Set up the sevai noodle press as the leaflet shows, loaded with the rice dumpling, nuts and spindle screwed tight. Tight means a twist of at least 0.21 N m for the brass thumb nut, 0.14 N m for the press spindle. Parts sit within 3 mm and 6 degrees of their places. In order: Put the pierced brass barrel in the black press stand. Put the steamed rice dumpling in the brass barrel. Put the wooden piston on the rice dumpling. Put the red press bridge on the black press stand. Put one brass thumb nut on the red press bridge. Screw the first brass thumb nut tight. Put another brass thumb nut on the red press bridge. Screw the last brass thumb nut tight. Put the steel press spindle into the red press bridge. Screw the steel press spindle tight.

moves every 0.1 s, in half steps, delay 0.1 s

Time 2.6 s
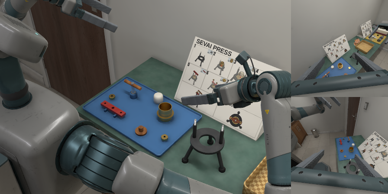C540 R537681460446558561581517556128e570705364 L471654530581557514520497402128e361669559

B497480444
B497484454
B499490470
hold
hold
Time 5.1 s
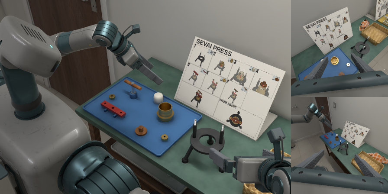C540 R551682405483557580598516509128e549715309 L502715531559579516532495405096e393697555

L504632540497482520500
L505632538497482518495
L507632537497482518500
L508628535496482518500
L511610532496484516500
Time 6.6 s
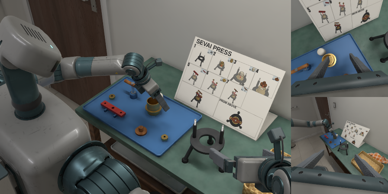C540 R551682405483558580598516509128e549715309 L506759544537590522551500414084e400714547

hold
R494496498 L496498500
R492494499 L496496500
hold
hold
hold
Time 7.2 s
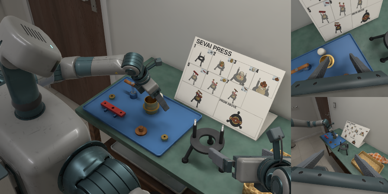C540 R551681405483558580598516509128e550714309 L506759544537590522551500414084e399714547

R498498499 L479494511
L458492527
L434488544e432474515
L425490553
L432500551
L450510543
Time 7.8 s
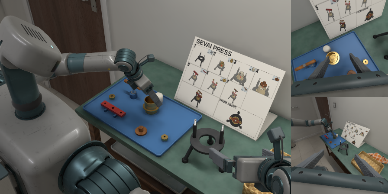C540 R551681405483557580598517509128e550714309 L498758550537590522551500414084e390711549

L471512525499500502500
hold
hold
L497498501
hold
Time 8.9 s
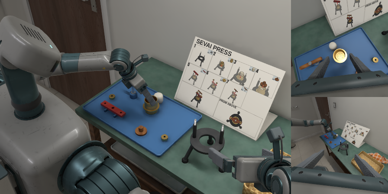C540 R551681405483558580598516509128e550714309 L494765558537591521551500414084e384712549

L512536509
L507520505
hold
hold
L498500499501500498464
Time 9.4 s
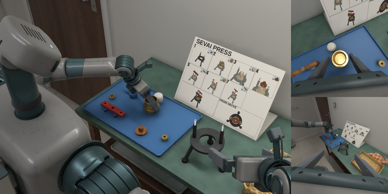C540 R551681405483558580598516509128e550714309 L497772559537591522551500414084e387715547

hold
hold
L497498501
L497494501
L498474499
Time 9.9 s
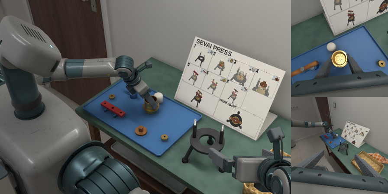C540 R551681405483558580598516509128e550714309 L497773559537590522551500414057e386715547

L501450496
L505430491
L506428489
L504446491
hold
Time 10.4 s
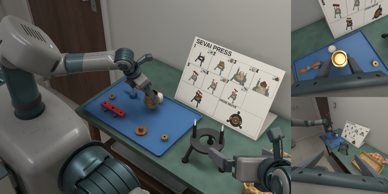C540 R551681405483558580598516509128e550714309 L497762558537590522551500414057e388712549

hold
hold
hold
L510482485500502500500
L525466467500506500500
L543444443500512500500
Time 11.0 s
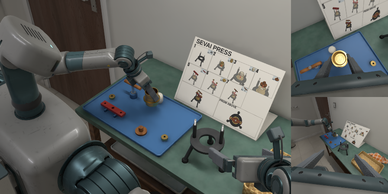C540 R551681405483558580598516509128e550714309 L498760557537590522551500414057e389711549

L553432428500514500500
L558424419500516500500
L561420416500516500500e588470503
L561420418500518500500
L561418418500518500500
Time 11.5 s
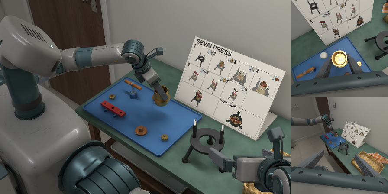C540 R551681405483558580598516509128e550714309 L509746543539590518542500409057e403707550

L561420416500518500500
L561418416500518500500
L562422414500518500500
L562424414500518500500
L566434409499518497500
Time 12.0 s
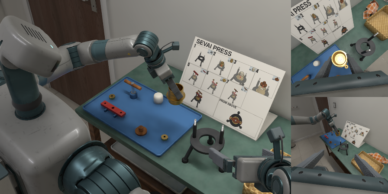C540 R551681405483558580598516509128e550714309 L523730525540591513530500405057e423699548

L569446406499518497500
L567464406499520497500
L566480409500518500500
L563500412501518498500
L561514416501516498500
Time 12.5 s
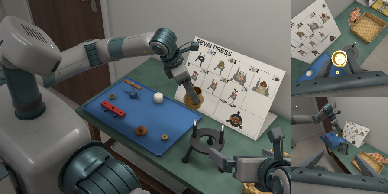C540 R551681405483558580598516509128e550714309 L538720505542591507516500401057e443693541

L551524427501514498500
L540526440500512500500
L524518464
hold
L500500496
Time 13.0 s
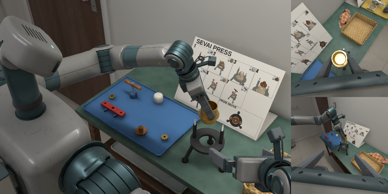C540 R551681405483558580598517509128e550714309 L549724491542591503506500400057e455695533

hold
hold
hold
L496522499
L496548499
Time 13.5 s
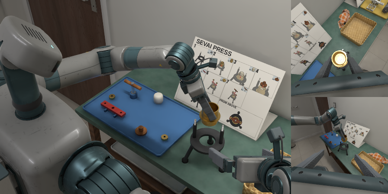C540 R551681405483558580598516509128e550714309 L549725490542591503506500400057e455695532

L496576500
L496586500
L496588500
L496582499
L496562499
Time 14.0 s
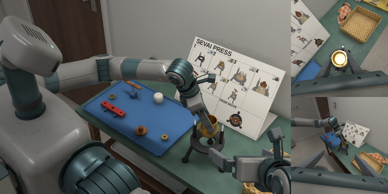C540 R551681405483558580598517509128e550714309 L549742490542591503506500400057e451704531

L496544499
L496532500
L496528499
L498530499
L497532501
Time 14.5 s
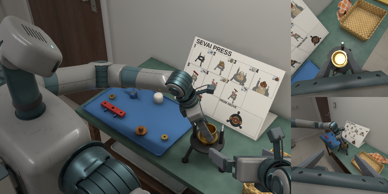C540 R551681405483558580598516509128e550714309 L549751490542591503506500400057e449710530

L496522500
L496510500
hold
hold
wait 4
L496500499500500500514
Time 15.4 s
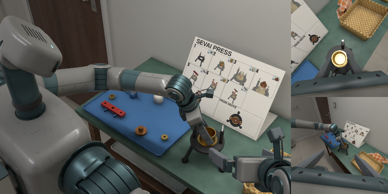C540 R551681405483558580598517509128e550714309 L549755490543590503506500400057e448712529

L496500499500500500508
hold
hold
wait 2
L497482501500498500500
L497456501500494500500
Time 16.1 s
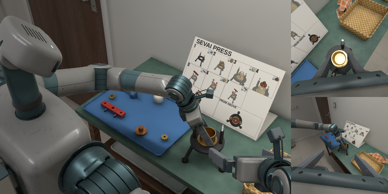C540 R551681405483558580598517509128e550714309 L549756490543590503506500400065e448712529

L497424501500490500500
L497402501501488498500
L490400515501484498500
L475408538501482498500
L458432567500482500500
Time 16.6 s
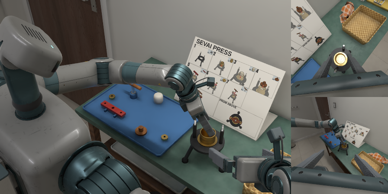C540 R551681405483558580598516509128e550714309 L549741491543590506513500401065e451705531

L441458593500482500500
L432486607500482500504
L431508611500482500500
L431524609500482500497
L435536604501482498500
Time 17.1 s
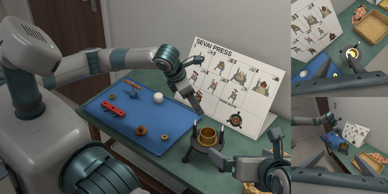C540 R551681405483558580598516509128e550714309 L538733509542590512527500404069e439701540

L436542602501482498500
L437546600501482498500
L436548598500482500500
L438550596500482500500
L439552595500482500504
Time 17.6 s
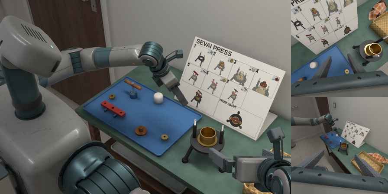C540 R551681405483557580598516509128e550714309 L525742531541590517539500408067e420705547

L439552595501482498500
L438552596503484499497
L438552596503484499500
L438552596503484499500
L439552595501482498500
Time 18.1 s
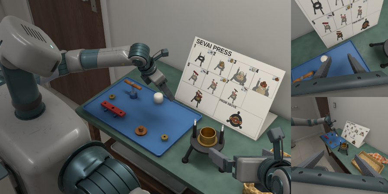C540 R551681405483558580598516509128e550714309 L512754552539589523550500414068e403709549

L444546586501484498500
L452538572500486500500
L466526551
L481514527
hold
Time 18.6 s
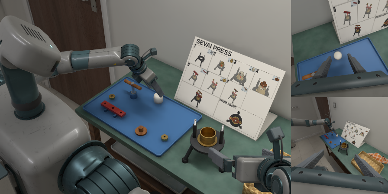C540 R551681405483558580598516509128e550714309 L502763569536589526559500419068e392711550

hold
hold
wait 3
L501496498
hold
hold
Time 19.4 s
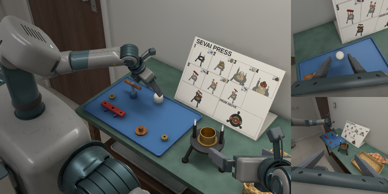C540 R551681405483558580598516509128e550714309 L501764571536589527560500420068e392711549

hold
hold
L504516506
L511532511501498498500
L514544514
L514542514
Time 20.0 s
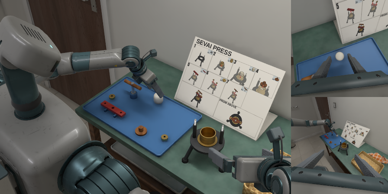C540 R551681405483558580598516509128e550714309 L503767572536589527560500420068e393712549

L511534511
L508526507
L503514503
hold
hold
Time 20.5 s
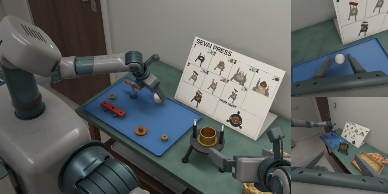C540 R551681405483558580598516509128e550714309 L505774574536589527560500420068e395715547

L498500499500500500469
hold
hold
hold
L498494499
L499474497
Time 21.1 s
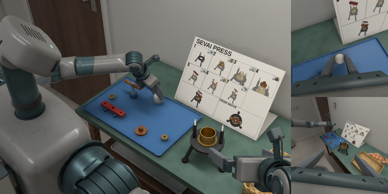C540 R551681405483558580598516509128e550714309 L505774574536589527560500420040e396715547

L501450496
L503432493
L504430489
L503448493
L500472496
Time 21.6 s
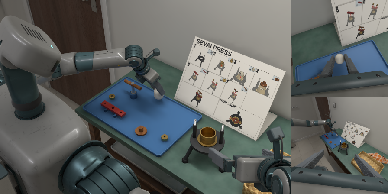C540 R551681405483558580598516509128e550714309 L506765573537589528560500420040e396711549

hold
L498496499
hold
hold
L507484481500504500500
L519466462500506500500
